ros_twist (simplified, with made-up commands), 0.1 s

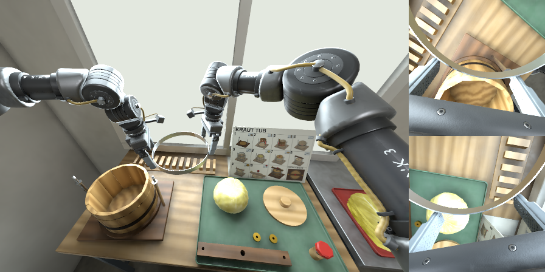R 583 37 291, -7 14 -99, 92 39 -1, 107. L 493 249 289, 7 -14 -99, -92 -40 -1, 107. Base. Camera 137 9 682, 78 7 -62, 9 -100 0

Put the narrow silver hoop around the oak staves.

right_twist: {linear: {x: 0.000, y: 0.000, z: 0.000}, angular: {x: 0.00, y: 0.00, z: 0.00}}
right_gripper: {position: 0.106}
left_twist: {linear: {x: 0.000, y: 0.000, z: 0.000}, angular: {x: 0.00, y: 0.00, z: 0.00}}
left_gripper: {position: 0.106}
cmd_vel: {linear: {x: 0.000, y: 0.000}, angular: {z: 0.59}}
